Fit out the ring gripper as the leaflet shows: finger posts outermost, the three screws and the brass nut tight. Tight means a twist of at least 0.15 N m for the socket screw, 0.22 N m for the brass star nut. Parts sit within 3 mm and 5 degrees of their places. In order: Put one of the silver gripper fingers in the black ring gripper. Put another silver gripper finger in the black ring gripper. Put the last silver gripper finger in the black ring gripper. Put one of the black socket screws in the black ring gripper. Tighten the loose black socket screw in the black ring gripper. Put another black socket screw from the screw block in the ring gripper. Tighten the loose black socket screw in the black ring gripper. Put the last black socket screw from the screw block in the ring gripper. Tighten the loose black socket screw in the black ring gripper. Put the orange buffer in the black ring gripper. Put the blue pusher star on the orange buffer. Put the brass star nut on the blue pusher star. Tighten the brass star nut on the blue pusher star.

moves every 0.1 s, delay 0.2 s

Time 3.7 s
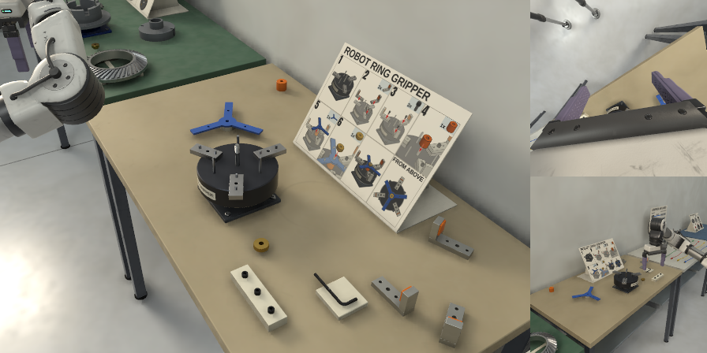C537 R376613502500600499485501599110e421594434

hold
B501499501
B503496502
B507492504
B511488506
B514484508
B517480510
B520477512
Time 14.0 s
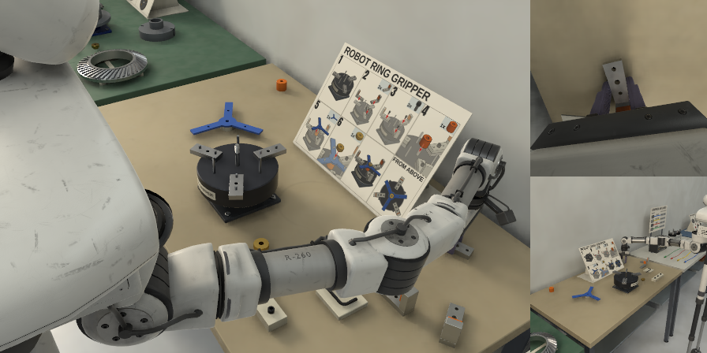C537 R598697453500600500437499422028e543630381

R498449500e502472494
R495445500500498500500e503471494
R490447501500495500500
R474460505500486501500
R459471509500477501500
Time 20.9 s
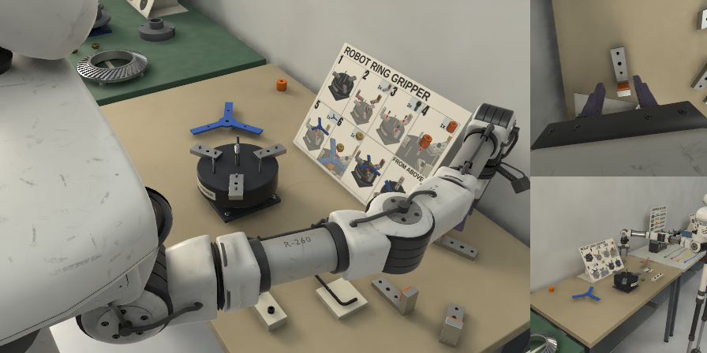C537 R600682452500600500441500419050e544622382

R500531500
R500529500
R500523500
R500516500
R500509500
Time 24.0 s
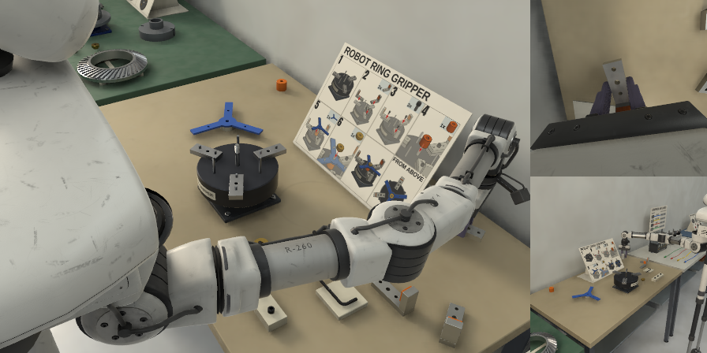C537 R600685452500600500440500420028e544623381

R472458505500485500500e504479485
R463463507500480500500e504480484
R456469508500476501500e503485486
R451476509500474501500e502489487
R449481509499473500500
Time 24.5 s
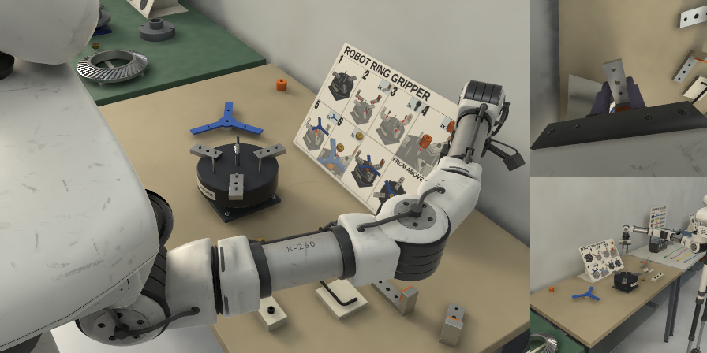C537 R588665454501600500461501408028e546614372

R446486510499472500500
R446490510500471501500
R445493511500470501500
R445496510499470501500e499497505
R445498511499470501500
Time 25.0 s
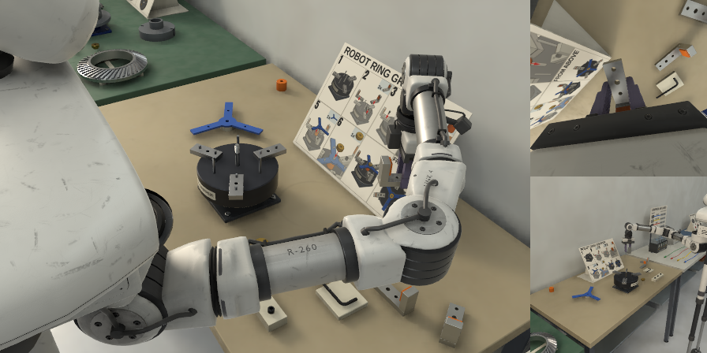C537 R561657458501600500510500400028e546612369

R445499511500471501500
R445501511500471501500
R445502510500471500500e497500515
R446504510500471500500
R446504510500471500500
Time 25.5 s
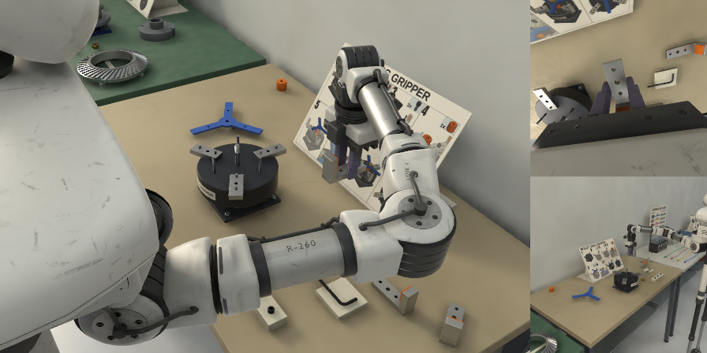C537 R532656463500600500559500419028e545612375

R446506510500471501500
R446508510499471500500e492502526
R447510510499471500500
R448511510500472500500
R451513510500474501500
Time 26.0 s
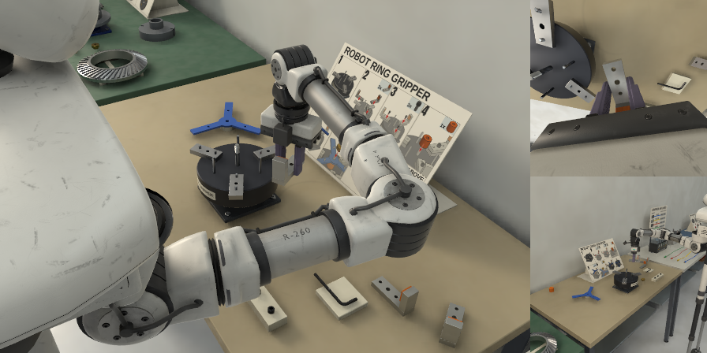C537 R504659468501600500592499460028e541613388

R456516508500477501500
R469517506500483500500e492506517
R482515503500490500500
R492509501500496500500
hold
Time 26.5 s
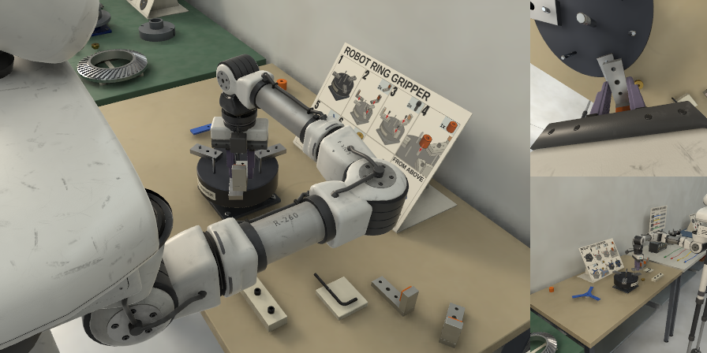C537 R483667472500600500600500499028e536617399

hold
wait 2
R500501501
R500502501
R500504501
R500504500
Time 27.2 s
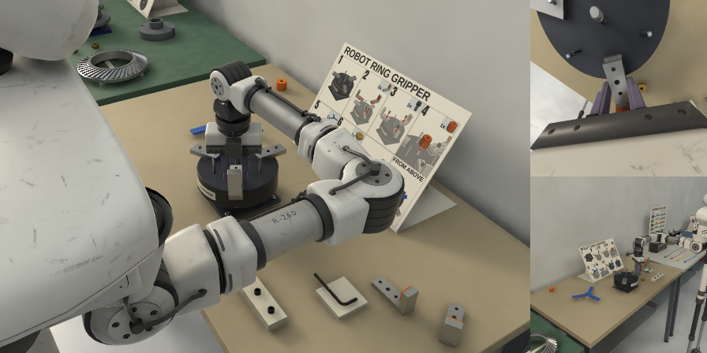C537 R482669472500600500600500501028e536618400

R500505500
R500506500
R500506500
R500505500
R500503500
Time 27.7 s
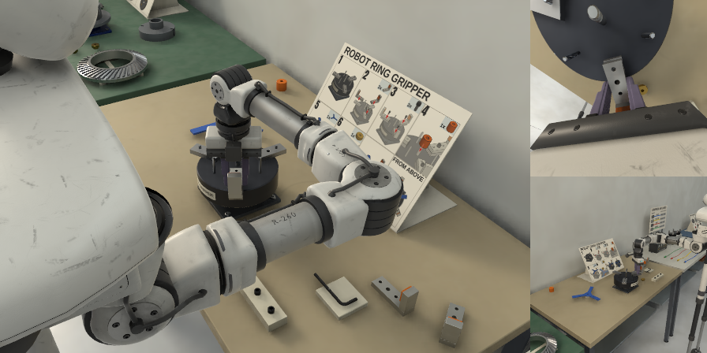C537 R482672472500600500600500501028e536620400

hold
hold
R500503500500500500514
R500503500500500500512
hold
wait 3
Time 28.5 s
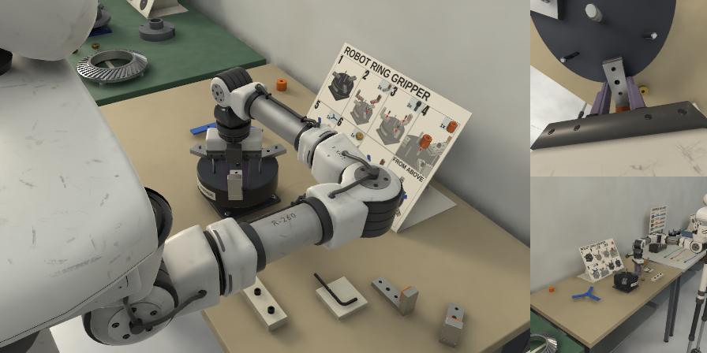C537 R482673472500600500600500501035e536621400

R500494499
R500485499
R500474500
R500465500e499479501
R500463500
